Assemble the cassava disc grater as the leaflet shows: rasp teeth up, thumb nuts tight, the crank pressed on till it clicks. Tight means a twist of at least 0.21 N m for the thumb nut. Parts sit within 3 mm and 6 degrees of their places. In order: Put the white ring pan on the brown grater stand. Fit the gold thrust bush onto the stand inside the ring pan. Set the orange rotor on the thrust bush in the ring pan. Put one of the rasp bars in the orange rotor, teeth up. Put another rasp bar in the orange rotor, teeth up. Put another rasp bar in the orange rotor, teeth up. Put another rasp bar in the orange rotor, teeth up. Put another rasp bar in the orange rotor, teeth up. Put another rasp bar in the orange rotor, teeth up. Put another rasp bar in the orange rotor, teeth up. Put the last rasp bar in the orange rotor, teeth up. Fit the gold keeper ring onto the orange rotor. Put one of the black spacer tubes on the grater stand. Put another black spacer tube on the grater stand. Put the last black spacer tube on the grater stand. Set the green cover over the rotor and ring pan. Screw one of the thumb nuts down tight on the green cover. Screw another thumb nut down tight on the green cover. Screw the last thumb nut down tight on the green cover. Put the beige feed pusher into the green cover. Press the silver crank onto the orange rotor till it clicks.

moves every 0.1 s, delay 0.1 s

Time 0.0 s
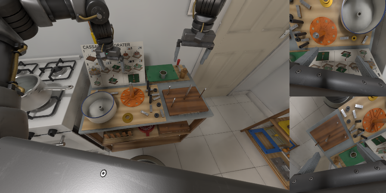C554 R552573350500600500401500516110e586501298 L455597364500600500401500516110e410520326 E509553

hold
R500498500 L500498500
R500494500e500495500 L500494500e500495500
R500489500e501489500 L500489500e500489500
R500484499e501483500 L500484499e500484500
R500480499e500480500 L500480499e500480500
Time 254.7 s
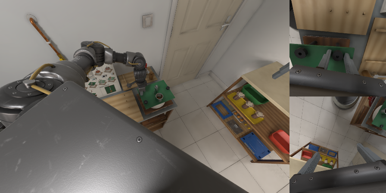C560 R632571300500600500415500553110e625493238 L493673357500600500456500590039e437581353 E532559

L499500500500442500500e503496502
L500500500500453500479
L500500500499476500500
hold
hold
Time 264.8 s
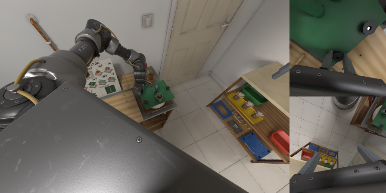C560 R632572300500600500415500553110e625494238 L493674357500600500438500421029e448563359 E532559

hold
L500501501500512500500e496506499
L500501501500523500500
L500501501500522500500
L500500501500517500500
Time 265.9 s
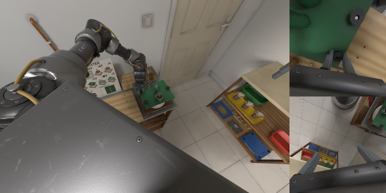C560 R632571300500600500415500553110e625493238 L493674357500600500416500446028e448563359 E532559

hold
L500498500
L499487500
L500473500
L500457500
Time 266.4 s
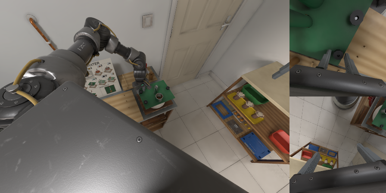C560 R632571300500600500415500553110e625493238 L493668358500600500416500446040e446559359 E532559

L500446499
L500439499
L500437499
L499440499
L499443500e493460495
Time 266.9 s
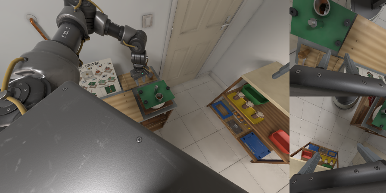C560 R632571300500600500415500553110e625493238 L493636357501600500416501446040e439539359 E532559

L499456500
L500470500
L500485500
hold
hold
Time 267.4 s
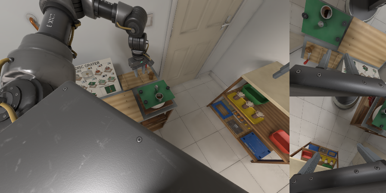C560 R632571300500600500415500553110e625493238 L493622357500600500416500446040e437528358 E532559

hold
hold
B500500496
B500500485
L501500500 B500500470
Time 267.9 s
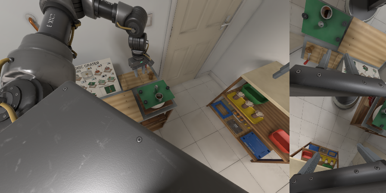C560 R632571300500600500415500553110e625493237 L493622357500600500416500446040e438528357 E532559

R502500498 L503499500 B500500456
B500500444
R503501497 L503499498501501500500 B500500435
B501500431
R500499498 B501500432
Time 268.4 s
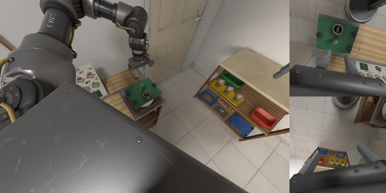C560 R632571299500600500415500553110e625493237 L493622357500600500416500446040e437528358 E532559

L499500500 B501500434
B500500440
B501500451
R499500500 B501500466
L498500501 B501500480
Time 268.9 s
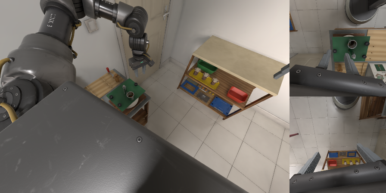C560 R632571299500600500415500553110e625493238 L493622358500600500416500446040e437528358 E532559

R497500503
L496500501
hold
hold
hold
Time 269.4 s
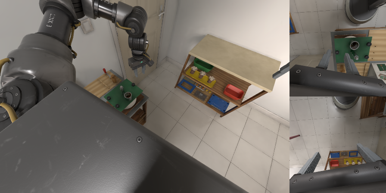C560 R632571299500600500415500553110e626493237 L493622357500600500416500446040e438528357 E532559

R502500499
hold
hold
hold
R499501500 L499501500
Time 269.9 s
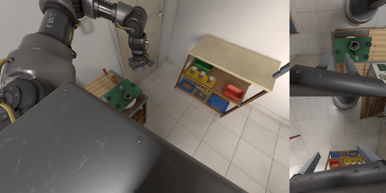C560 R632571300500600500415500553110e625493238 L493622357500600500416500446040e437528357 E532559

R500505499e500505500 L500505500e500505500
R501511499e500511500 L501510499e500511500
R501516500e500517500 L501516499e500517500
R500520501e500520500 L500521500e500520500
R500525500e502523500 L499526501e501524501
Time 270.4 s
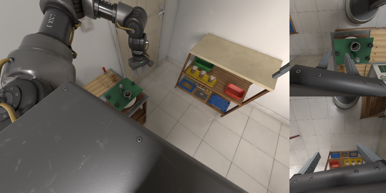C560 R632571300500600500415500553110e625494238 L493622357500600500416500446040e437529358 E532559

R500525500e502523500 L500525501e501524501
R500522500e501521500 L500521500e500521500
R500519499e499520500 L500518499e500519500
R500520499e500521500 L500520499e500520500
R499520500e500520500 L500520500e500520500
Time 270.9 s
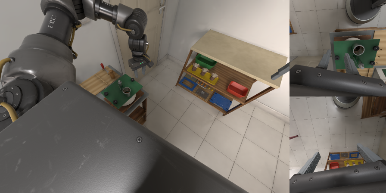C560 R632572300500600500415500553110e626494238 L493623357500600500416500446040e437529358 E532559

R499520500e500520500 L500520500e500520500
R500521500e500521500 L500521500e500521500
R500521500e500521500 L500521500e500521500
R500520500e500520500 L500520500e500520500
R500519500e500520500 L500519499e500520500
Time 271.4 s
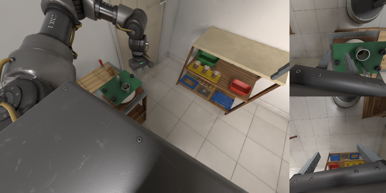C560 R632573300500600500415500553110e626494238 L493624357500600500416500446040e438530358 E532559

R500519500e499519500 L500518500e499519500
R500520500e500520500 L500520500e499520500
R500520499e500520500 L500520500e500520500
R500520499e500520500 L500520500e500520500
R500517500e499519500 L500517500e499518500
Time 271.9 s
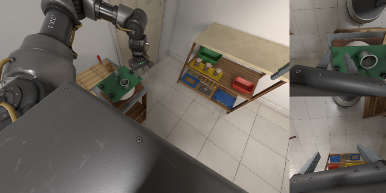C560 R632573300500600500415500553110e626494238 L493623357500600500416500446040e438530358 E532559

R500512500e497516500 L500513499e499515499
R499506500 L500506500e499508499
L499502500
hold
hold
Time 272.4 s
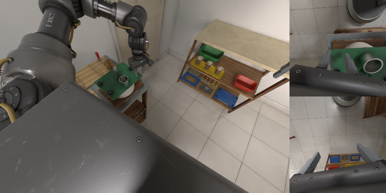C560 R632570300500600500415500553110e625493238 L493621357500600500416500446040e437528357 E532559

hold
L500499500500500500505
L497494502500499500500
L493489505500496500500
L483493512500491500497
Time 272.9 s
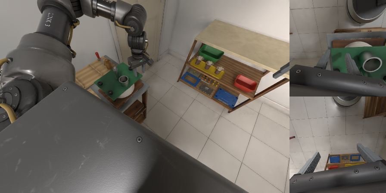C560 R632571300500600500415500553110e625493238 L492619358500600500417500444045e435527357 E532559

L473500520500486500500
R500500500 L463505528500480500500
L456506532500477500500
L452506534500476500500
L452506535500475500500e470506491
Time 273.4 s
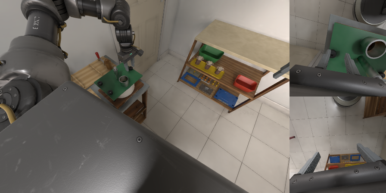C560 R632571300500600500415500553110e625493237 L471621373501600500443500418042e418531353 E532559

L453506534500475501500
L454505534500476501500
L453505534500475500500
L454505533501476500500
L454506534501476501500
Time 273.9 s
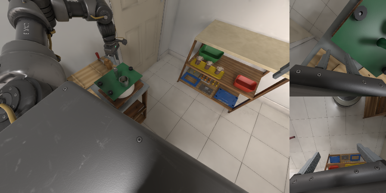C560 R632571300500600500415500553110e625493238 L446624392501600499486499401042e407535350 E532559

L456505533501477501500
L463504528500480500500
L472505522500485500500
L484508514501491501500
L492511506501496501500
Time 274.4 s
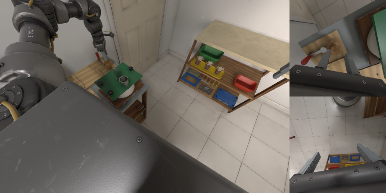C560 R632571300500600500415500553110e625493238 L428627405501600499519499402042e409539351 E532559

L497507502
hold
L501500500
hold
hold
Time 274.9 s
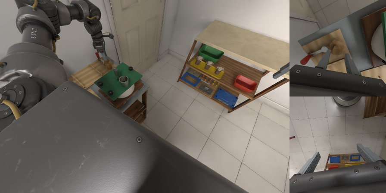C560 R632571300500600500415500553110e625493238 L427629406500600500520500402042e409540351 E532559

hold
L500506502
L499511503
L500515502
L500515500
L500513499
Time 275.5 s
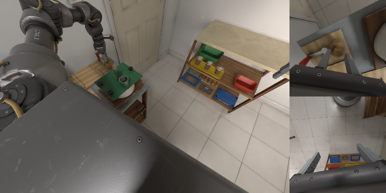C560 R632571300500600500415500553110e625493238 L427634407500600499520499402042e411543352 E532559

L500510500501499500476
hold
L500501499500500500500
L500500500
L500498500
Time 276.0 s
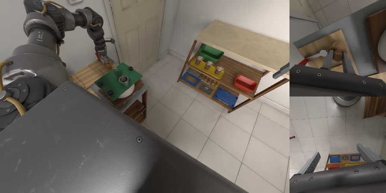C560 R632571300500600500415500553110e625493238 L427638406500600500520500402027e411545352 E532559

L500488500
L500475499
L501460498e495476496
L503449496
L507445489500497500500
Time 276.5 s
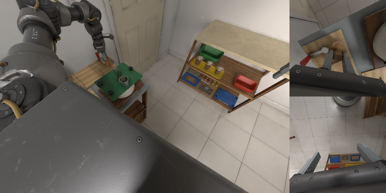C560 R632571300500600500415500553110e625493237 L427625406500600500520500402027e408536350 E532559

L512448481499494500500e488473489
L519454472499487500500e488470487
L524462464499480500500e488474487
L528468458499477500500e489477487
L530473455499477500500e492478488
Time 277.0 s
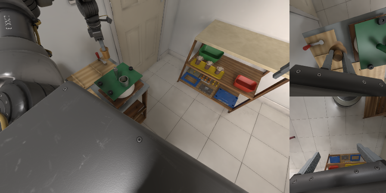C560 R632571300500600500415500553110e625493238 L437600392501600501542500409027e401522343 E532559

L530476454499478500500e496477489
R500500500 L530476454499479500500e500478491
L530476455499478500500e504476492
L530476455499478500500e507473492
L530477455499478500500e510474493
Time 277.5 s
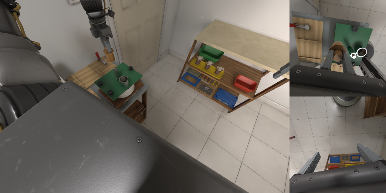C560 R632571300500600500415500553110e625493238 L453587368500600501575501434027e401509338 E532559

L530481455499477500500e513479496
L528493458499478500500e514486500
L525508463499480499500e515494505
L518527474499487499500e514505511
L511540485
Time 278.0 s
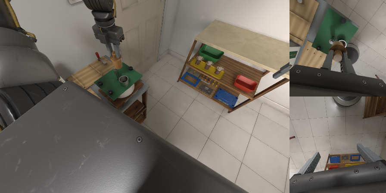C560 R632571300500600500415500553110e625493238 L467584347500600501594501467027e408503339 E532559

L505539493
L502528498
L501514499
hold
L500499499500500500500
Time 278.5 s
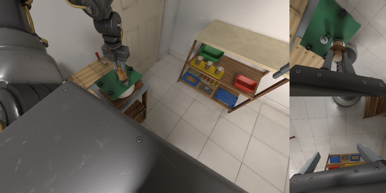C560 R632571300500600500415500553110e625493237 L469599344500600500595500469027e411509344 E532559

hold
L500500500
hold
hold
L500502500
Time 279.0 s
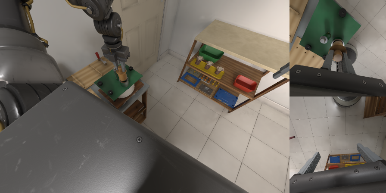C560 R632571300500600500415500553110e625493238 L469599344500600500595500469027e411509344 E532559

L501505500
L501506500
L500506501
L499506500
L500506499
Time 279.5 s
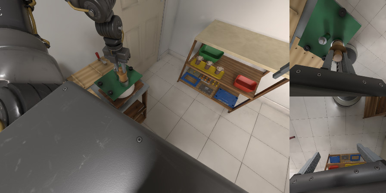C560 R632571300500600500415500553110e625493238 L469602345500600500595500468027e412511345 E532559

L500503499
hold
hold
L500512500
L500523500
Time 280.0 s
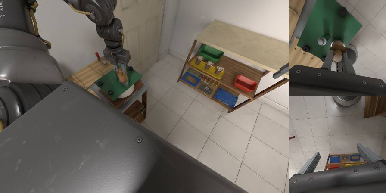C560 R632571300500600500415500553110e625493238 L469603345500600500595500468027e413513346 E532559

L500525500
L500521500
L500515500
L500510500e500512504
L500505499
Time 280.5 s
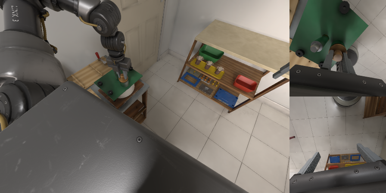C560 R632571300500600500415500553110e625493238 L469615345500600500595500468027e414520350 E532559

hold
L500500500
hold
L500500500500500500514
hold
hold
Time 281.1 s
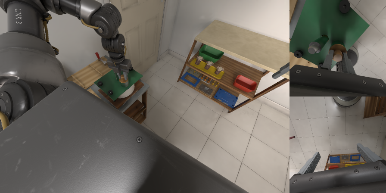C560 R632571300500600500415500553110e625493238 L469616345500600500595500469029e414521350 E532559

hold
L500498500
L500488500
L500475501
L497463505
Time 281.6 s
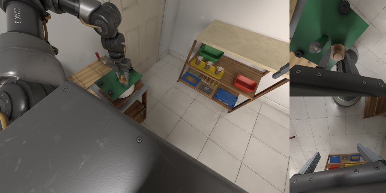C560 R632571300500600500415500553110e625493238 L469612345500600500595500468041e413518348 E532559

L492459511500498500504
L483472522500490500500e479491486
L474492532500482500500e478504489
L470510540499479501500e480515495
L468523544500479501500e485520499
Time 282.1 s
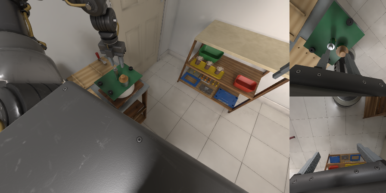C560 R632571300500600500415500553110e625493238 L461599356501600500599499486045e402517343 E532559

L467529545500479501500e487520500
L468528543501479500500
L469528542501480500500
L468529543501480501500
L468529545501480501500
